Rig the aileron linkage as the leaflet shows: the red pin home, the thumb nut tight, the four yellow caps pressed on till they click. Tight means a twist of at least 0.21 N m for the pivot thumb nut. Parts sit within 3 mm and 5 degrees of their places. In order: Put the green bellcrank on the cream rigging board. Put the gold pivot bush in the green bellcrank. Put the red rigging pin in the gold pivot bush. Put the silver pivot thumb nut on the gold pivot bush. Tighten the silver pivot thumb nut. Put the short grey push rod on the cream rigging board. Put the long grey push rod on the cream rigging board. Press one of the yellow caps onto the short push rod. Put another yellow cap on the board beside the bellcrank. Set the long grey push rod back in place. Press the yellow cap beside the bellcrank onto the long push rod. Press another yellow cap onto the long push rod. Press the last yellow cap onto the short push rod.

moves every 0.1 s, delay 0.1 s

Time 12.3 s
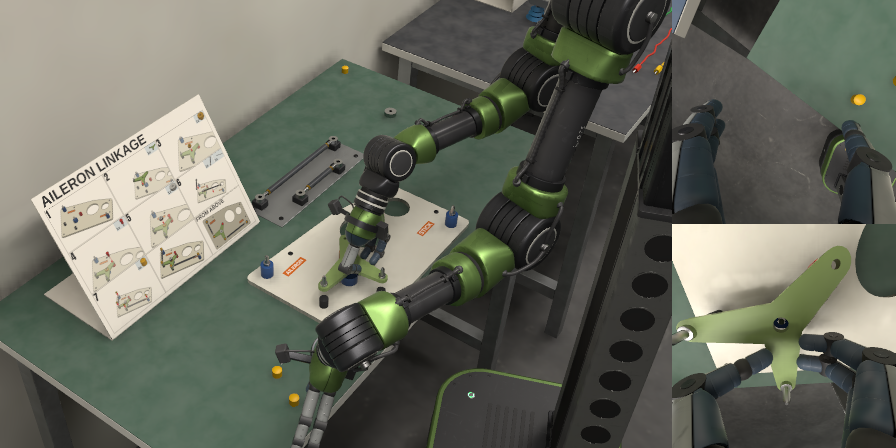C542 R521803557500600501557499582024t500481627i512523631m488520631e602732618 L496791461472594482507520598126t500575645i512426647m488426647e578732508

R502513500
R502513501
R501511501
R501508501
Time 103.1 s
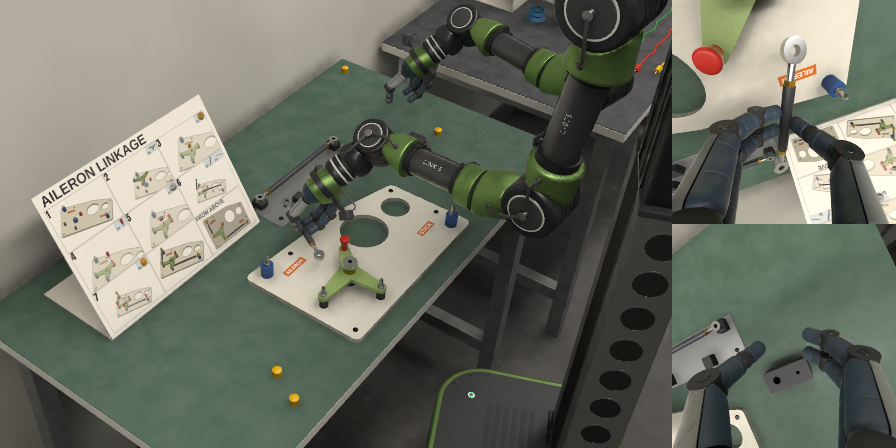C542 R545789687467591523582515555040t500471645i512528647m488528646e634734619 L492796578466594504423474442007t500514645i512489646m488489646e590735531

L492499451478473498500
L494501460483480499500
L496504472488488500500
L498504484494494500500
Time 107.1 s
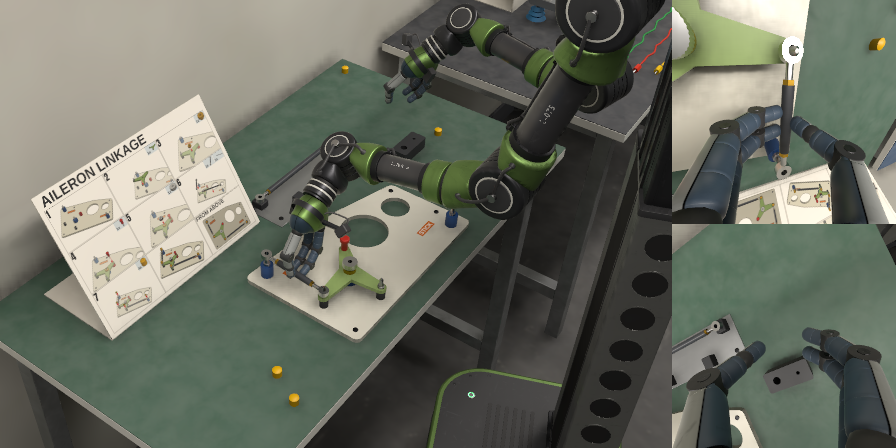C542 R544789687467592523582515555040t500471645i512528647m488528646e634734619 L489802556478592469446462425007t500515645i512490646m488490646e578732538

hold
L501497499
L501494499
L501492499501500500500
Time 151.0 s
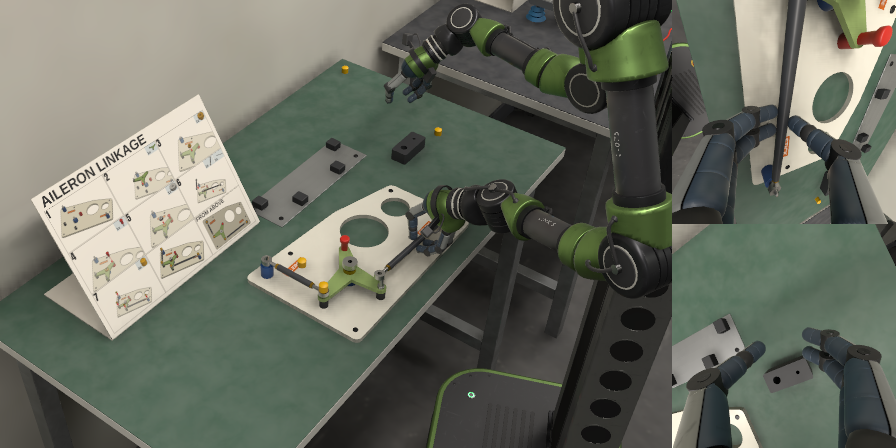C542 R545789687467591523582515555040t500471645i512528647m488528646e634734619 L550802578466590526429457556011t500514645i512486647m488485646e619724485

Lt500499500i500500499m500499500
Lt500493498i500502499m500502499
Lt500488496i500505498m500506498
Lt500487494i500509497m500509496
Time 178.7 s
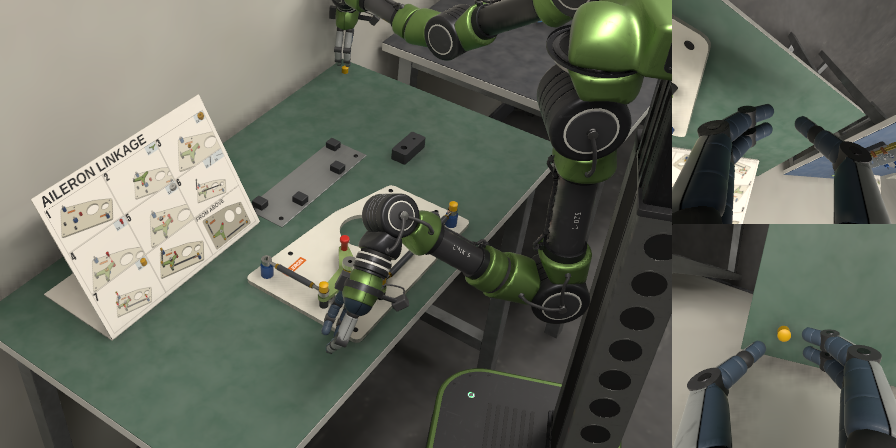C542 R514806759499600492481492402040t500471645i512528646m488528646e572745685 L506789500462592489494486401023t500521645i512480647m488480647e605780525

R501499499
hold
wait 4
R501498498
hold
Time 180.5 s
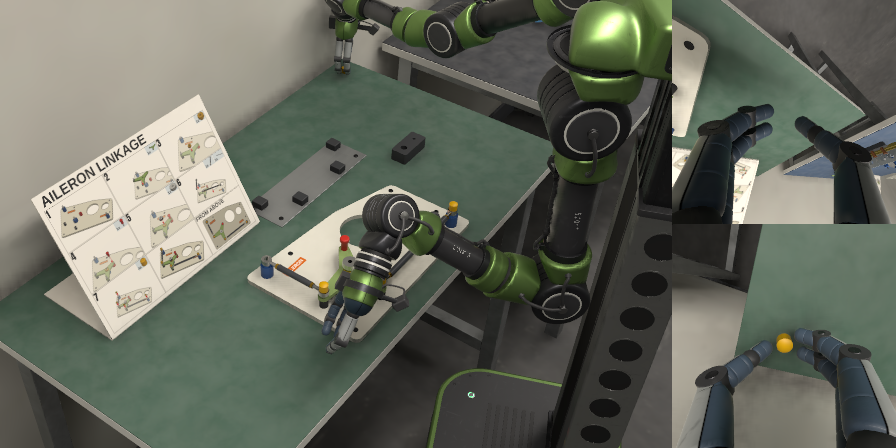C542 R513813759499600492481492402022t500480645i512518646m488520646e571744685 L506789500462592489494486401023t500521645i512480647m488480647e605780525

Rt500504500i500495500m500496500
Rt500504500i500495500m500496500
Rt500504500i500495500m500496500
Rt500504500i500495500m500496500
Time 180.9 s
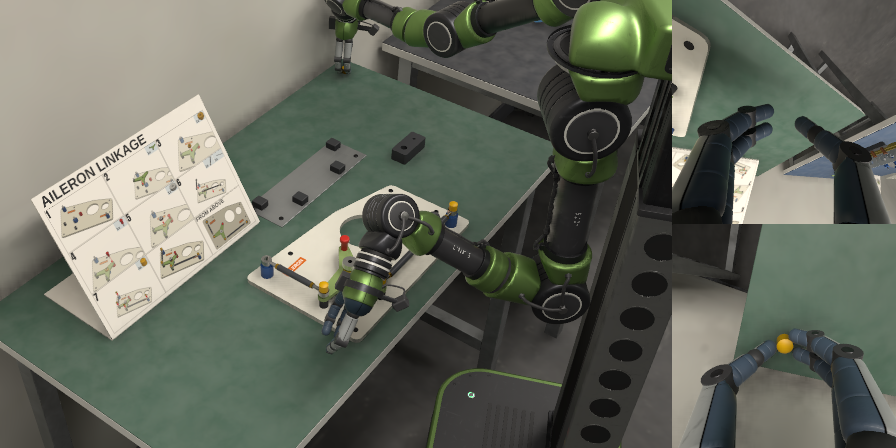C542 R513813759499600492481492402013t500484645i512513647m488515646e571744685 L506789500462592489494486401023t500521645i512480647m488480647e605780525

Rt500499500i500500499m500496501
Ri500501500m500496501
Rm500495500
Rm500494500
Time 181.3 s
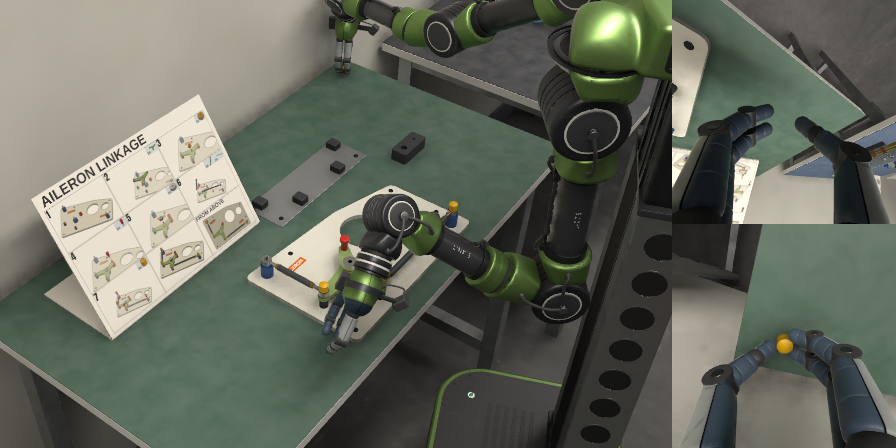C542 R513813759499600492481492402012t500483645i512513647m488512647e571744685 L506789500462592489494486401023t500521645i512480647m488480647e605780525

Rt500502499i500498499m500498499
Rt500506498i500495498m500497498
Rt500507498i500495498m500497498
Rm500496498
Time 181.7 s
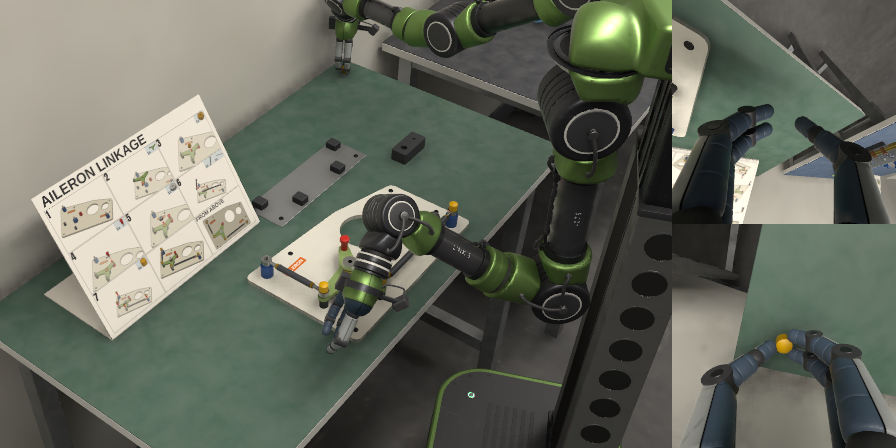C542 R513813759499600492481492402009t500485645i512512646m488510647e571744685 L506789500462592489494486401023t500521645i512480647m488480647e605780525

Rt500507498i500495499m500494498
Rt500507497i500494498m500493497
hold
Rt500507497i500493497
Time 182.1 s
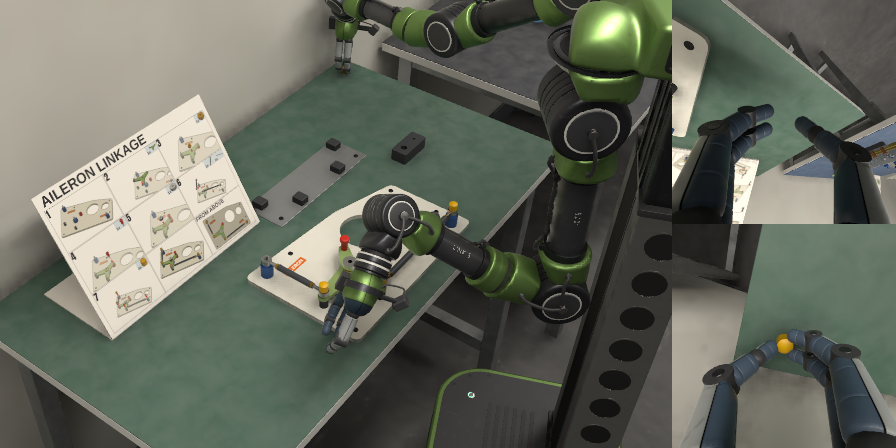C542 R513813759499600492481492402008t500486645i512512646m488509646e571744685 L506789500462592489494486401023t500521645i512480647m488480647e605780525

R501497498
R501490498501500501500
R500481495503499502500
R499472487508498505500
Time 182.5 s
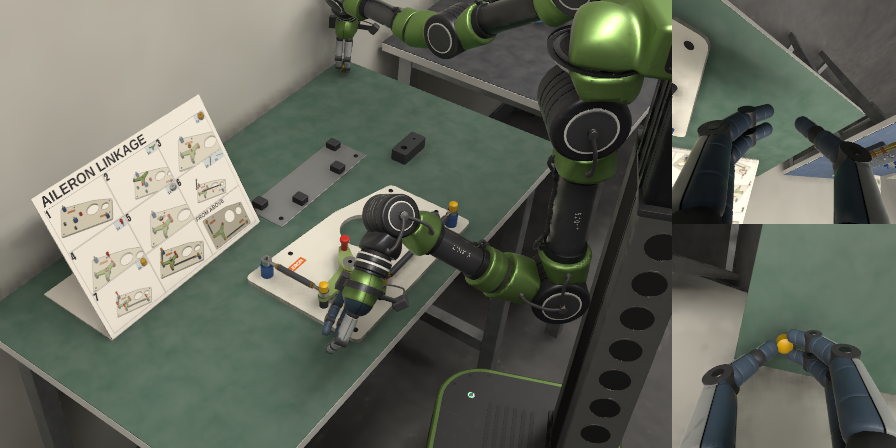C542 R514812759498600492481492402008t500485644i512512646m488509646e571744685 L506789500462592489494486401023t500521645i512480647m488480647e605780525

R497467478512497508500
R496468464517496512500t500508497
R493471451522494516500t500509497i500492497m500492497
R492477439523493518500t500510496i500491496
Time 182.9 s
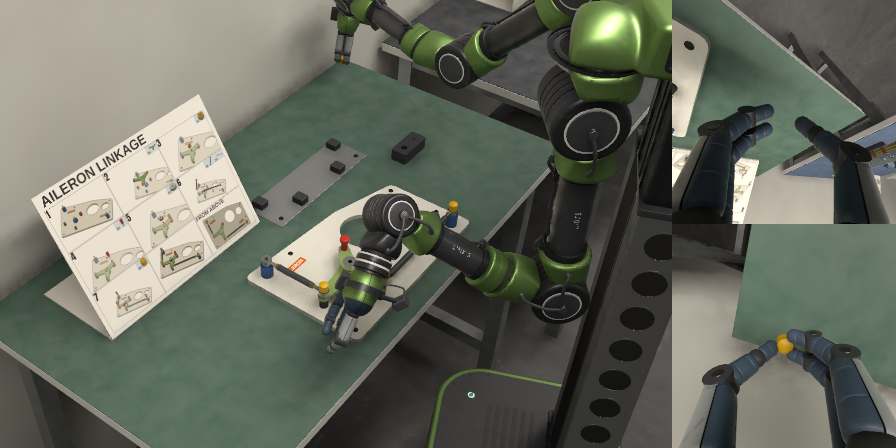C542 R511800749485598511486509401008t500486644i512512646m488509646e581762669 L506789500462592489494486401023t500521645i512480647m488480647e605780525

R490483432521492518500t500511496i500490496m500491496
R489488429515491514500
R487493429508489509500
R486496430503488504500
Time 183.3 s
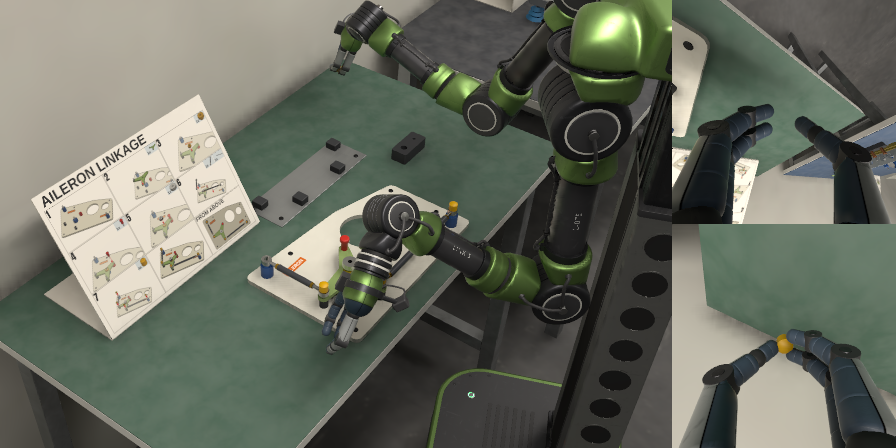C542 R507795726466590527493526404007t500486644i512511646m488509646e595774650 L506789500462592489494486401023t500521645i512480647m488480647e605780524

R486499430500488501500
R486500430499487500500
R487500430499487500500
R487500431499486500500
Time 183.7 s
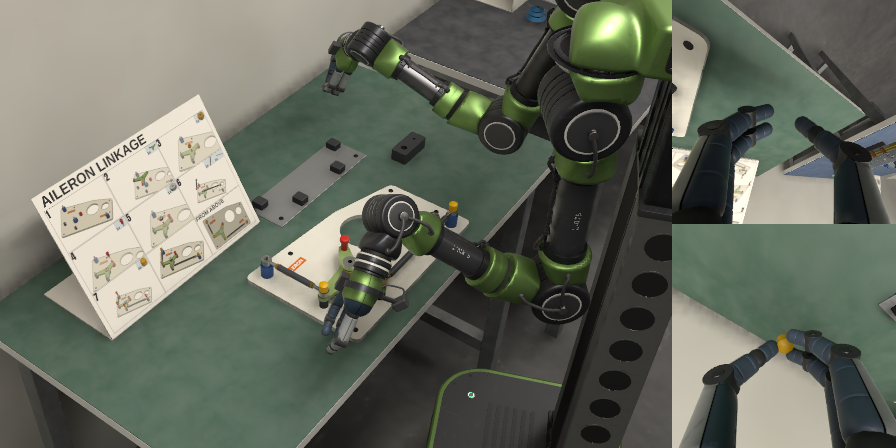C542 R502795702462590522507527404007t500486644i512511646m488509646e600777641 L506789500462592489494486401023t500521645i512480647m488480647e605780524

R487499431499486500500
R486500431499486500500
R486500431499486500500
R487500431499486500500
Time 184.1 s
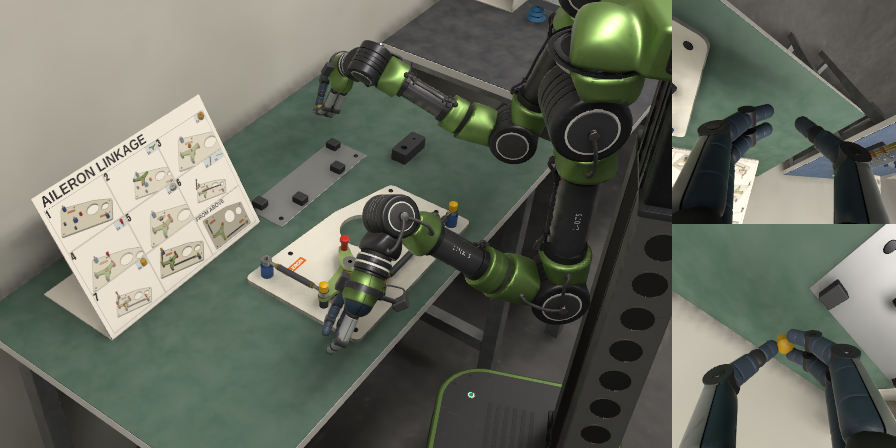C542 R497795678459590516522526406007t500486644i512511646m488509646e604778636 L506789500462592489494486401023t500521645i512480647m488480647e605780524

R487500431499485500500
R487499431498485500500
R486499431498485500500t500509497i500492497m500493498
R486499431498486500500t500510496i500491496m500492497
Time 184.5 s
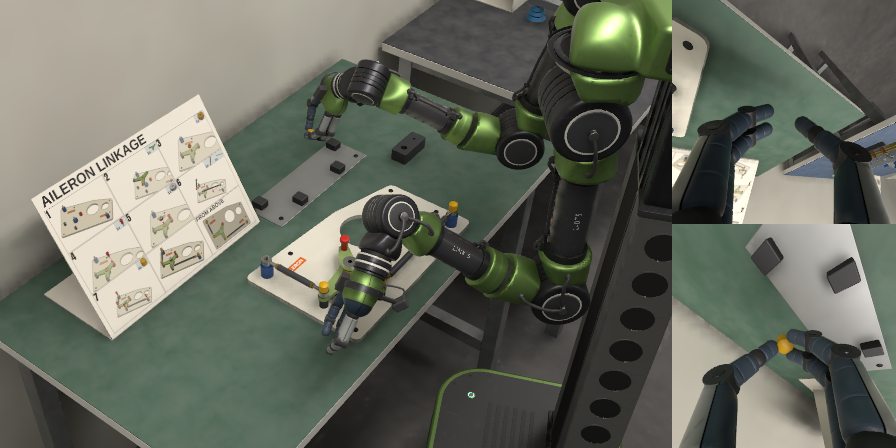C542 R492795654457590508538525411007t500486644i512511646m488509646e604779632 L506789500462592489494486401023t500521645i512480647m488480647e605780524

R486500431499486501500t500509497i500492497m500493498 L501499500
R487499431499486501500t500510496i500491496m500492496
R487500431499486501500t500509497i500492497m500493497
R487499432499487501500t500510496i500491496m500492496
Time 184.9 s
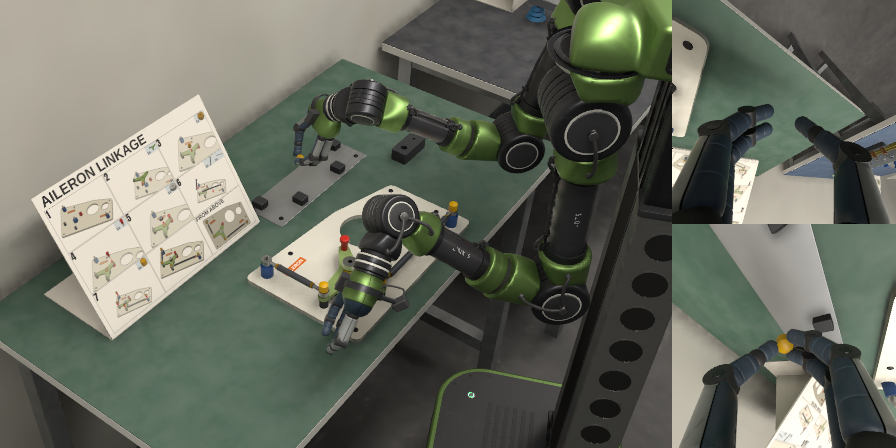C542 R488795630456590500552525418007t500486645i512511646m488509646e602778628 L506789500462592489494486401023t500521645i512480647m488480647e605780525

R487499432498487501500t500509497i500492497m500493498
R486499432498487500500t500508497m500494498
R486500431498488498500t500509497
R485499431499488492500t500510496i500491496m500492496
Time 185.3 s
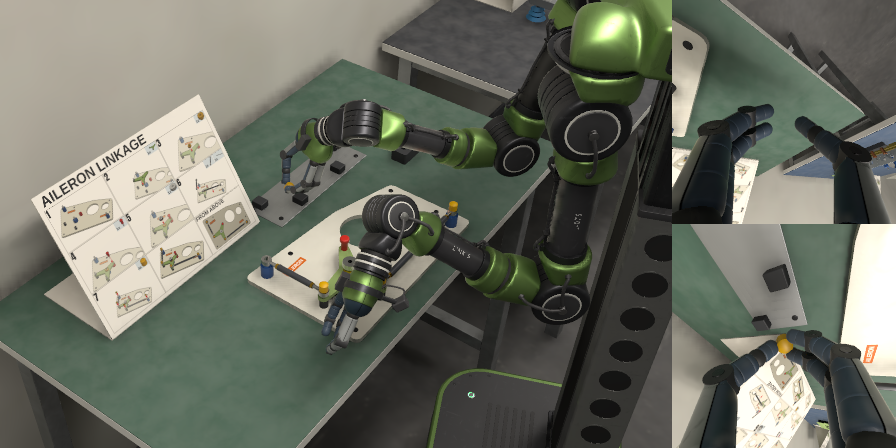C542 R483795607457590492564524427008t500486645i512511646m488509647e596776623 L506789500462592489494486401023t500521645i512480647m488480647e605780525

R485499431500489484500t500511496i500490496m500491496
R484498432501489476500
R484498433502490470500m500492497
R485497437503491470500
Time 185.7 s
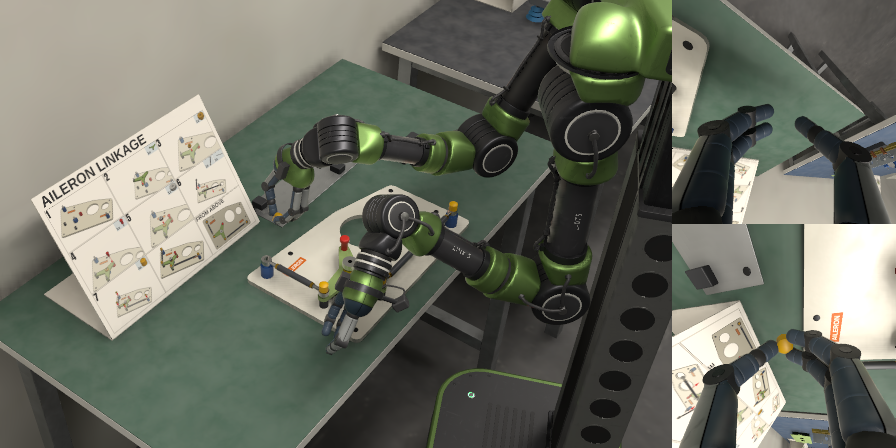C542 R477796583481598489576508436007t500486645i512511646m488509646e577766611 L506789500462592489494486401023t500521645i512480647m488480647e605780524

R487497444504492474500
R491498456503494481500
R496500471502496489500
R499501485
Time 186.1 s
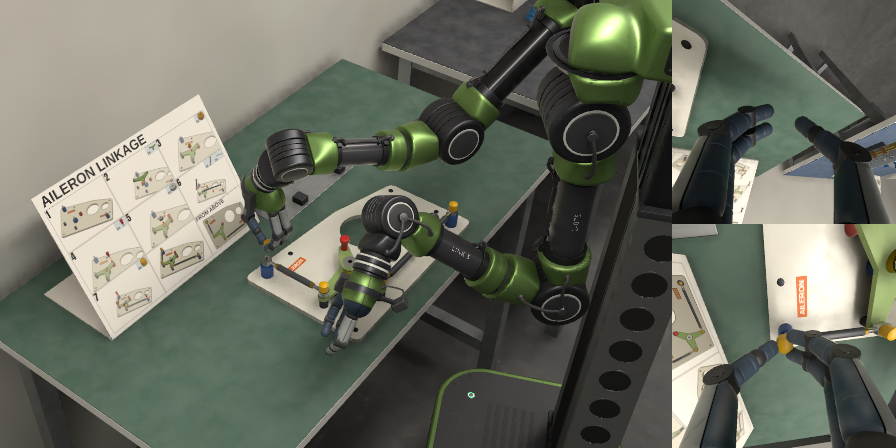C542 R474796566508599493581490442007t500486645i512511646m488509646e560748599 L506789500462592489494486401023t500521645i512480647m488480647e605780524

R501501494500500498500t500509497i500491497m500493497
Rt500507498i500493498m500495498
R501499500499500500500
R501500501i500493497
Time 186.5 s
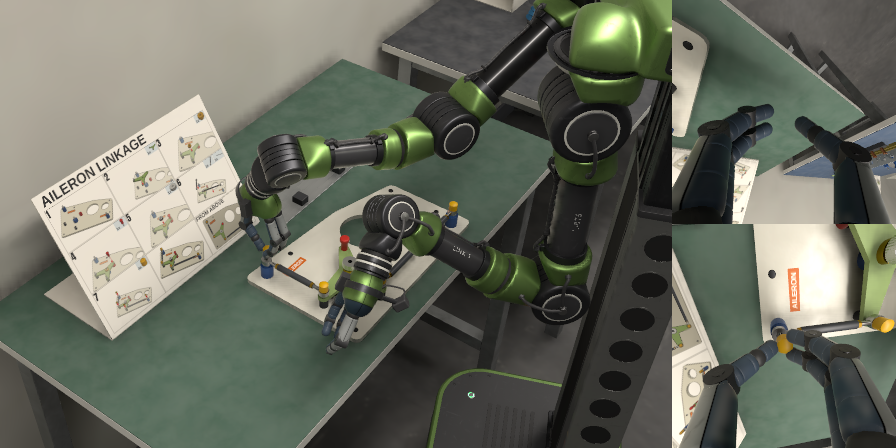C542 R474796564510599493581488442008t500485645i512511646m488509646e559746598 L506789500462592489494486401023t500521645i512480647m488480647e605780524

hold
hold
R501501501501500501500
R500502502502500501500
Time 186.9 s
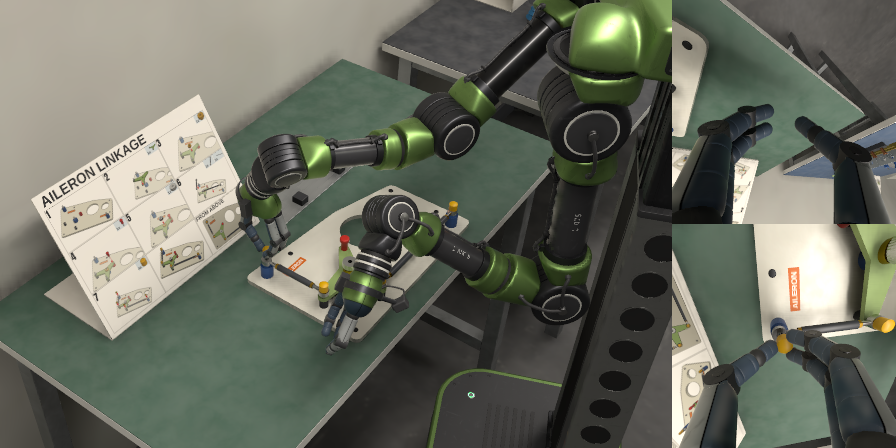C542 R474796564509599493581489442008t500485645i512511646m488509646e559747598 L506789500462592489494486401023t500521645i512480647m488480647e605780524

R500505502
R500505501
R501507501
R501507501
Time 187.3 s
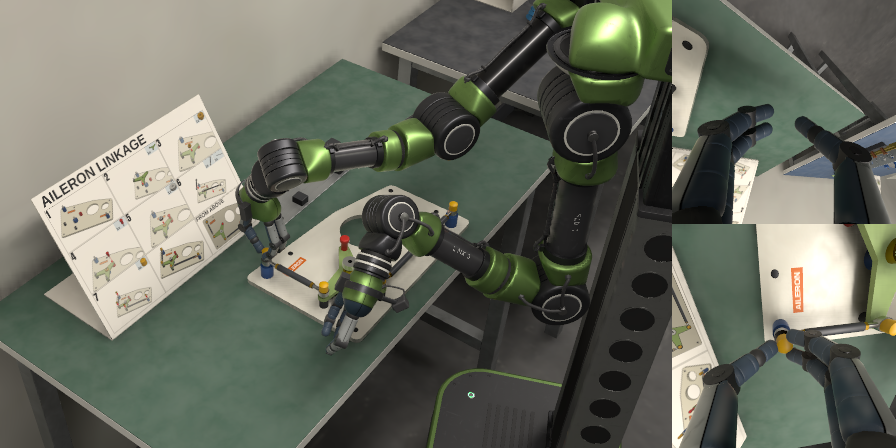C542 R473798564509599495581490442008t500485645i512511646m488509646e559746598 L506789500462592489494486401023t500521645i512480647m488480647e605780524

R501508501
R501507501
R501506501
R502507501t500509497i500492497m500494498
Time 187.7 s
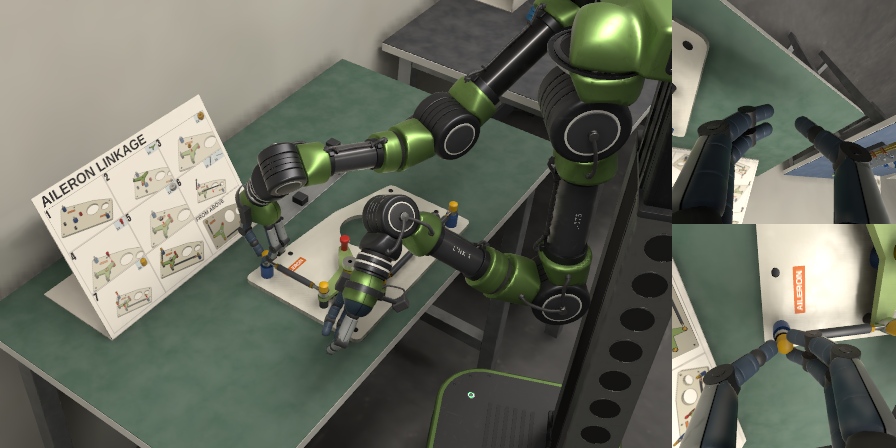C542 R473800565508600495581490442007t500486645i512511646m488509646e559746598 L506789500462592489494486401023t500521645i512480647m488480647e605780524

R502507501t500510496i500491497m500493497
Rt500511495i500490496m500492497
Rt500510496
hold
Ri500489496
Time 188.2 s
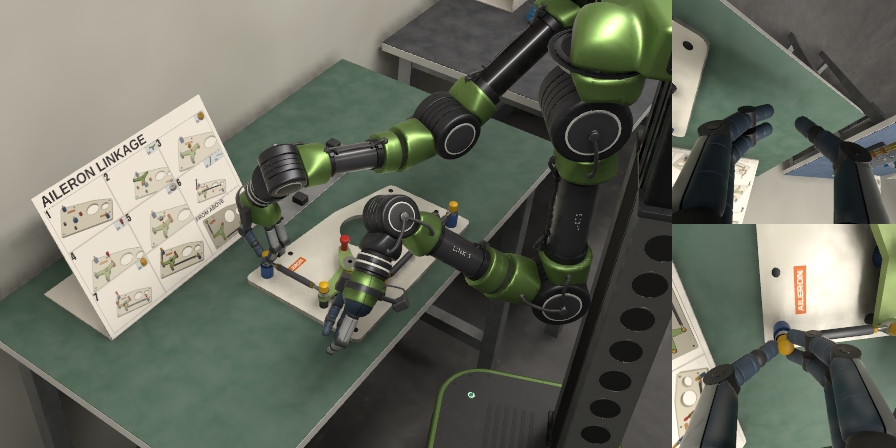C542 R473801565508600495581490442006t500487644i512512646m488509646e559746598 L506789500462592489494486401023t500521645i512480647m488480647e605780525

hold
R501503500t500505498i500494498m500496498 L502496498t500508500i500491500m500492500
R501500501500500500500t500501500i500499500m500499500 L503489495500498500500t500517500i500483500m500483500
R500493501500500501500t500499500i500501500m500501500 L507484485500494500500t500517500i500483500m500483500
R501483501500501502500t500497500i500502500m500503500 L512483472501489500500
R504472506499502507500t500496500i500503500m500504500 L516486460501486500500
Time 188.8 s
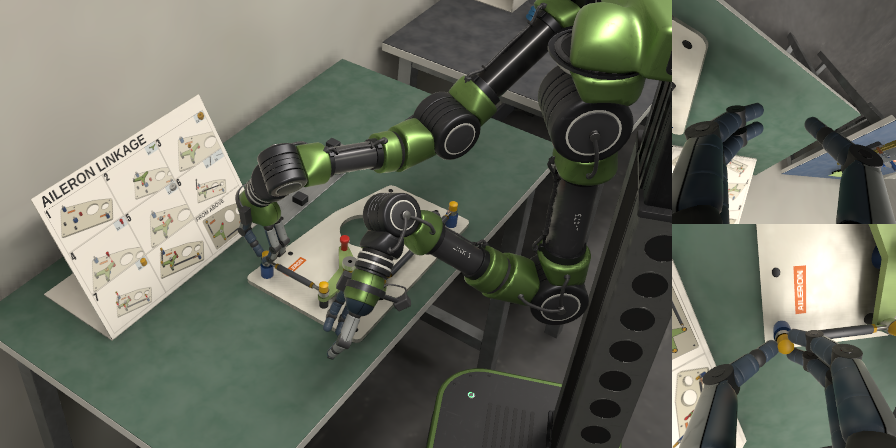C542 R473800565508600495581490442010t500485645i512514646m488511647e559747598 L507785497462592488498486401054t500537645i512465647m488465647e603780525

R509462514497504515500t500492500i500507499m500511499 L519491456500484500500
R517461525495506522500t500484501i500516500m500519500 L520494456499484500500
R526464539494509528500t500479501i500521500m500523500 L519497459499485500500
R532470552493511531500t500485501 L517498463499488500500
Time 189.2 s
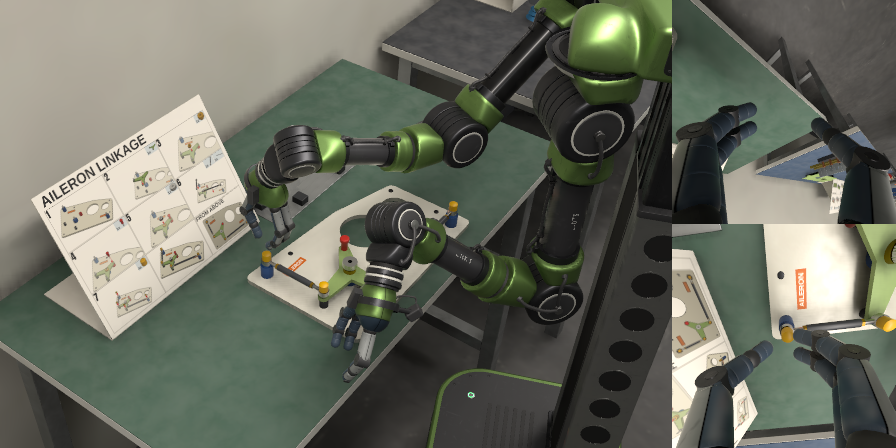C542 R475788569489599491579503438035t500473645i512525646m488525646e571760604 L513783482465592482516487402060t500539645i512462647m488462647e601780525

R537478561493513527500t500492500i500510500 L513499471499491500500
R538484565494514519500m500504500 L509499481
R538490567496515510500 L505500490
R537494567498515503500
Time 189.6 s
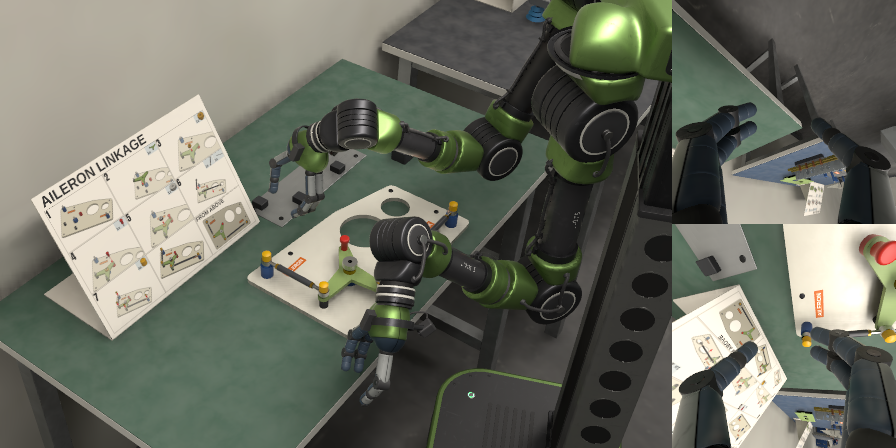C542 R486781589460591487565518426059t500461645i512538646m488537646e592774617 L518782472467592479525487404060t500539645i512462647m488462647e600780525

R536497567501515498500
R537499567502515495500
R537500567503515495500
R537500566503514496500
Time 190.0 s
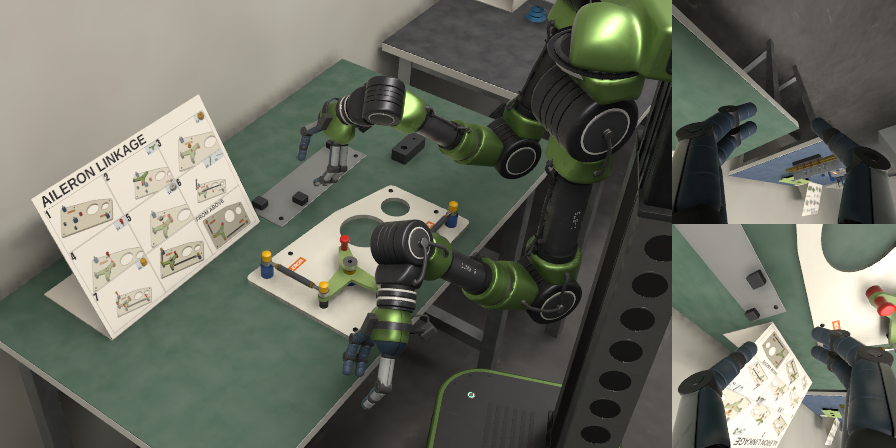C542 R498780612459591494552518416060t500461645i512538646m488538646e601778625 L518783471467592478525486404060t500539645i512462647m488462647e600780525

R534500560502511499500
R529500552501508501500
R522500538501505502500
R515499525501504502500
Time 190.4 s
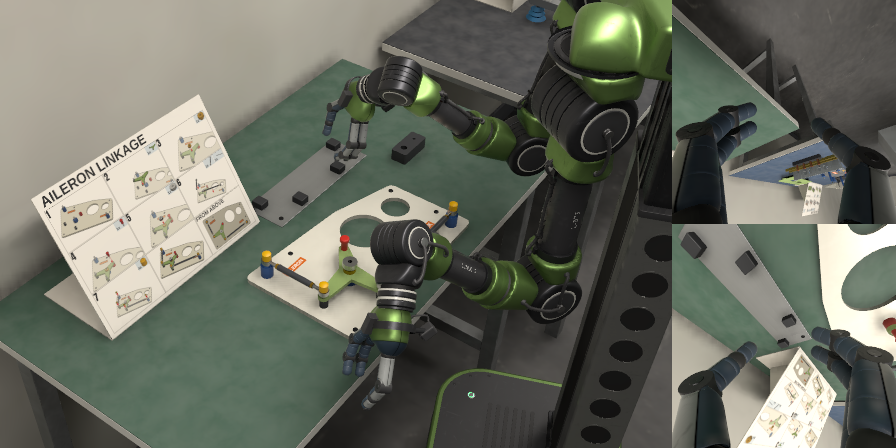C542 R508780630460592500542518411060t500461645i512538646m488538646e608779629 L518783471467592478525486404060t500539645i512462647m488462647e600780525

R508499513 L501499500
hold
R501500502
hold
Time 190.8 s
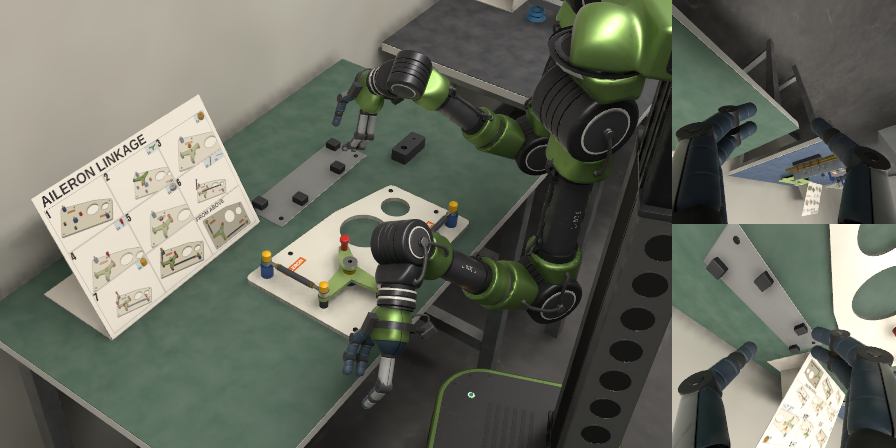C542 R511779637458591502539520410060t500461645i512538646m488538646e613780630 L518782471467592478525486404060t500539645i512462647m488462647e600780525

hold
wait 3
R501500502
hold
hold
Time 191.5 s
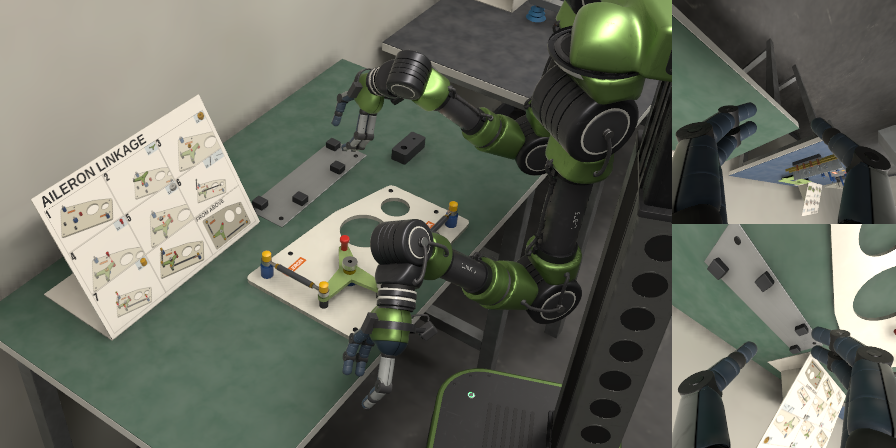C542 R511780637459591502539520410060t500461645i512538646m488538646e613780630 L518782471467592478525486404060t500539645i512462647m488462647e600780525

hold
R501500500
hold
hold
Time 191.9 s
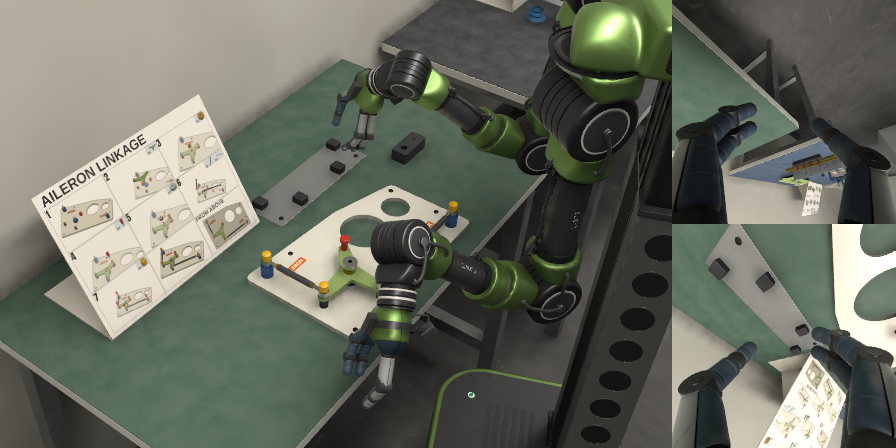C542 R511780637459591502539520410060t500461645i512538646m488538646e613780630 L518782471467592478525486404060t500539645i512462647m488462647e600780525

hold
hold
hold
hold
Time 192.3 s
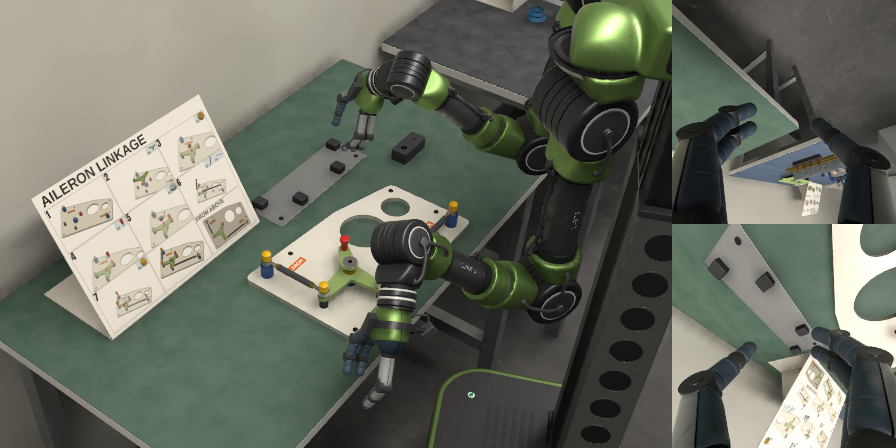C542 R511780637459591502539520410060t500461645i512538646m488538646e613780630 L518782471467592478525486404060t500539645i512462647m488462647e600780525

done
